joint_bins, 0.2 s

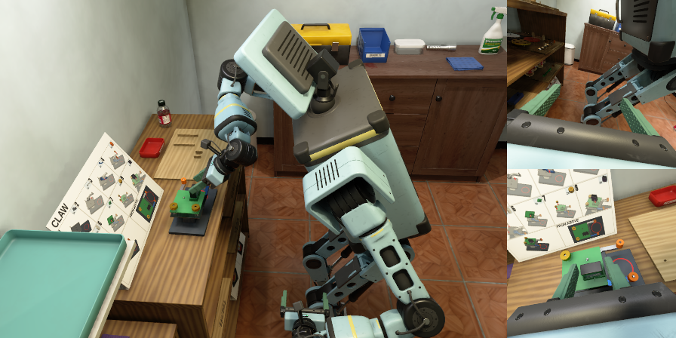R joints 133 4 -106 111 55 -91 -63, 507 30 994, 75 -8 -65, -11 -99 0, 49. L joints -16 32 20 109 -70 96 -107, 166 287 753, -8 -96 -27, -100 8 1, 110. Torso joints 406. Base. Camera 260 990 1839, 5 -77 -63, -100 -2 -4

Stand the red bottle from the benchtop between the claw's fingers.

137 143 126 140 130 131 126 123 128 128 128 129 128 128 128 255 127 128 128 128
